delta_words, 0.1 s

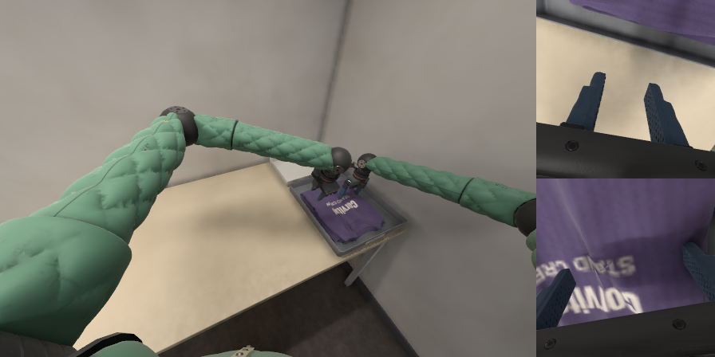R 431 699 668, -14 99 -3, 91 14 38, 108. L 204 543 525, -9 97 23, 37 25 -90, 40. Base. Camera 745, 0 66 75, 100 0 0

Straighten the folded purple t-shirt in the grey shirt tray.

R down 6 tipaway 0 L right 0 B500500500
